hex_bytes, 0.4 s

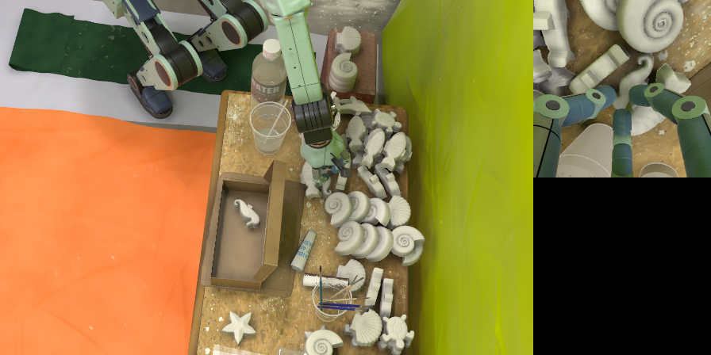R 225 1630 889, 24 97 1, -97 24 -8, 15, tips 0 -15 147, 13 8 147, -14 8 147. Camera 1697, 5 88 47, 100 -5 0

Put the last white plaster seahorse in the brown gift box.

7D281F8D1800800800FFF8008EB7846F575F742912761741
